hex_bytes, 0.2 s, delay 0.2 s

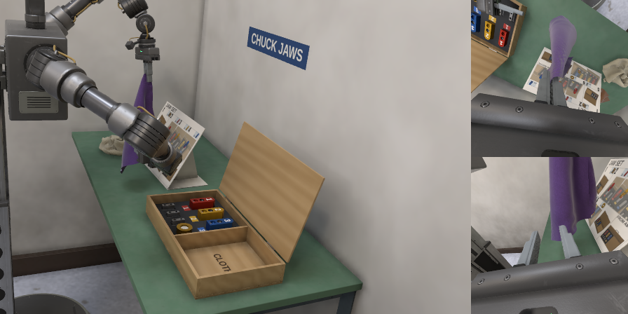R -273 648 1686, -56 14 81, 82 0 57, 35. L -292 422 1866, 12 99 -8, -62 14 77, 2. Base. Camera 880, 4 35 93, 99 -12 0

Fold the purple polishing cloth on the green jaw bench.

800800800800800800AF0800800800800800800FF0800800800
